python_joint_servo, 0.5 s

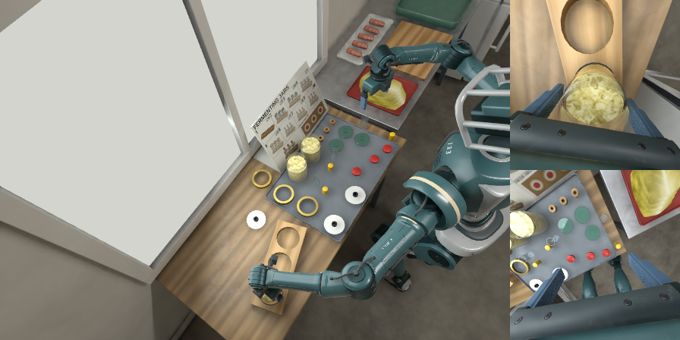R joints 95 12 -73 81 -87 109 -110, 470 -18 312, 0 0 -100, 0 -100 0, 110. L joints 79 99 -98 59 -78 74 -120, 224 747 105, 0 0 -100, -98 -21 0, 103. Torso joints 392. Base. Camera -50 750 1400, 47 -18 -87, -60 -78 -16
right.servo_j([1.663, 0.218, -1.266, 1.421, -1.526, 1.904, -1.916])
right.gripper.move(0.110)
left.servo_j([1.373, 1.727, -1.715, 1.023, -1.361, 1.299, -2.094])
left.gripper.move(0.103)
torso.move(0.392)
base.move(0.000, 0.000, 0.000)

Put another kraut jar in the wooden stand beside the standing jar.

left.servo_j([1.380, 1.746, -1.643, 1.042, -1.407, 1.363, -2.083])
